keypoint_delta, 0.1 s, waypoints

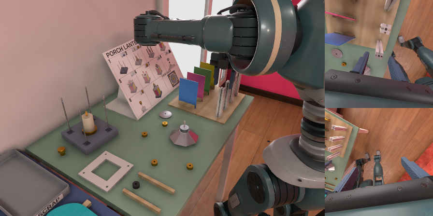R 580 231 910, 0 100 0, 99 0 15, 110. L 235 458 859, 0 100 0, 84 0 -55, 50. Base. Camera 614, 0 55 83, 100 0 0

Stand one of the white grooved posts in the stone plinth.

R500501500 L499515498500500501501500503 B500500500
